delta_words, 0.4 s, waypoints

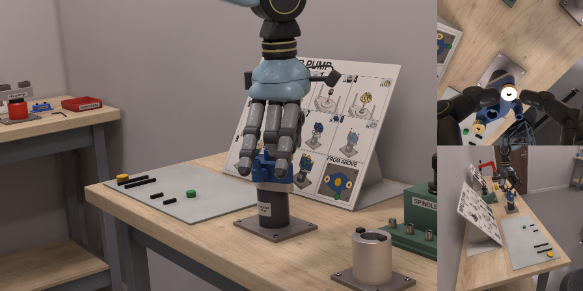R 91 338 1241, 0 100 0, -37 0 -93, 27, tips 0 -27 158, 30 123 159, 0 24 160, -30 125 157. Base. Camera 1334, -2 24 97, 100 8 0

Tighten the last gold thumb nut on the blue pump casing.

R left 1 down 1 away 1 ccw 19 close 1t500499500i500502499m500500500r500500500 B500500500
